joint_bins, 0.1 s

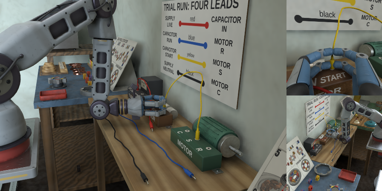R joints -33 58 128 -131 96 -87, 852 139 77, 96 -26 3, -26 -96 3, 0, tips 18 -9 133, 18 4 131, -18 3 130, -18 -16 129. Torso joints 380. Base. Camera 448 -727 404, 32 90 -29, 94 -34 0

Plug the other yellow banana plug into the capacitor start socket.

128 128 128 128 128 128 0 128 123 132 128 134 135 128 135 134 128 123 132 128 128 128 128
